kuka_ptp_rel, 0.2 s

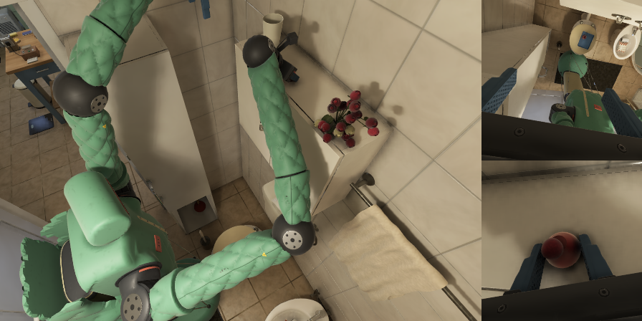R joints 116 12 -64 79 -109 99 51, 817 106 1431, 69 15 -71, 22 -98 0, 45. L joints 169 -10 146 60 16 115 154, 616 347 1606, 0 0 -100, 0 -100 0, 110. Torso joints 945. Camera 352 -458 1990, 23 50 -83, 88 -47 -4

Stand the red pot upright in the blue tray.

R: PTP_REL {A1 -0.02, A2 0.03, A3 0.00, A4 0.07, A5 0.01, A6 0.02, A7 0.02}
R: GRIP(35.0)
